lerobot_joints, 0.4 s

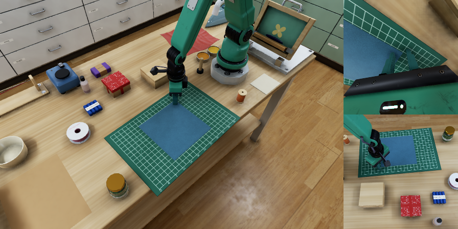R joints -41 19 134 26 37, 240 206 20, 0 0 -100, 6 -100 0, 30. Camera 208 839 718, 4 -62 -79, -100 -8 1
{"j1.pos": -40.8, "j2.pos": 19.2, "j3.pos": 134.5, "j4.pos": 26.3, "j5.pos": 37.2, "grip.pos": 28}

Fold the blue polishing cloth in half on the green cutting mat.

{"j1.pos": -40.6, "j2.pos": 20.3, "j3.pos": 134.7, "j4.pos": 24.9, "j5.pos": 37.0, "grip.pos": 28}
